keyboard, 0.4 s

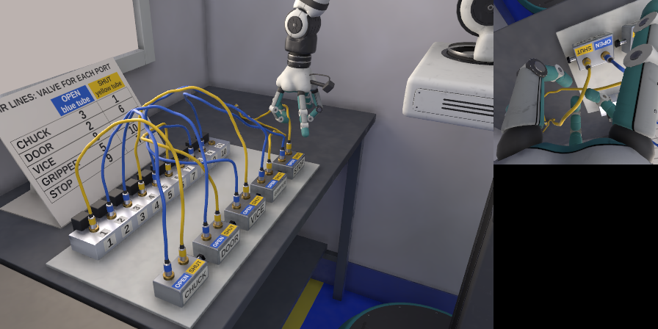R 121 456 1086, -5 100 -5, -98 -4 17, 30, tips 0 -23 132, 111 -36 130, 14 19 133, -13 18 132, -112 -37 130. Base. Camera 1442, 0 47 88, 100 1 0

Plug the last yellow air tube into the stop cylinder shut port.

> d32 r50 w76 k2 e10 x1 ring 1 -1 1
